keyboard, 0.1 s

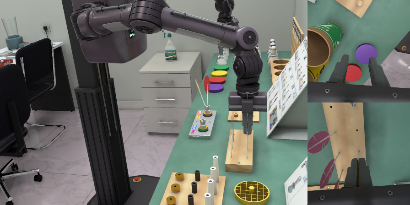R 242 516 939, -1 100 -2, 96 0 -27, 1. L 289 413 1510, 0 100 0, -98 0 -21, 36. Camera 618, -4 38 92, 99 11 0

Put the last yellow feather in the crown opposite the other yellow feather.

R> r8 x1
